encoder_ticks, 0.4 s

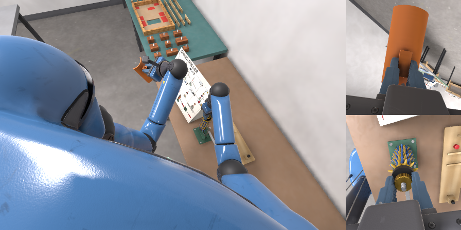R joints -33 25 79 0 -104 -21, 501 57 1010, 0 -1 -100, 81 -59 0, 28. L joints 2 8 121 -57 -103 -106, 470 408 1200, 14 82 -56, -95 -5 -32, 17. Torso joints 842. Base. Camera 84 33 1747, 39 23 -89, 51 -86 0
1671,2329,2951,2045,861,1812,28,2065,2144,3423,1401,873,838,17,842,0,0,2048

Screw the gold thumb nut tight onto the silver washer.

1673,2327,2955,2045,864,2223,24,2065,2145,3422,1401,874,838,10,842,0,0,2048
